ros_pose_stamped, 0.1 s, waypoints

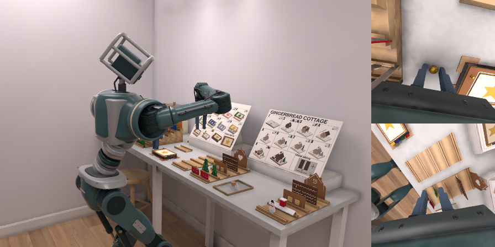R 443 -96 231, 0 0 -100, 95 -31 0, 28. L 426 328 13, 0 1 -100, -10 -99 -1, 30. Base. Camera -619 -1310 574, 61 77 -20, 79 -61 3
right_pose: {position: {x: 0.4427, y: -0.0956, z: 0.2314}, orientation: {x: 0.809, y: 0.588, z: 0.000, w: 0.002}}
right_gripper: {position: 0.0280}
left_pose: {position: {x: 0.4264, y: 0.3284, z: 0.0125}, orientation: {x: -0.999, y: 0.052, z: 0.002, w: 0.003}}
left_gripper: {position: 0.0300}
base: {forward: 0.0000, left: 0.0000, turn_left: 0.000}

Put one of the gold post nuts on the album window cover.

right_pose: {position: {x: 0.4429, y: -0.0957, z: 0.2311}, orientation: {x: 0.810, y: 0.586, z: 0.000, w: -0.006}}
left_pose: {position: {x: 0.4264, y: 0.3284, z: 0.0145}, orientation: {x: -0.999, y: 0.052, z: 0.003, w: -0.001}}
left_gripper: {position: 0.0270}
base: {forward: 0.0000, left: -0.0004, turn_left: -0.001}
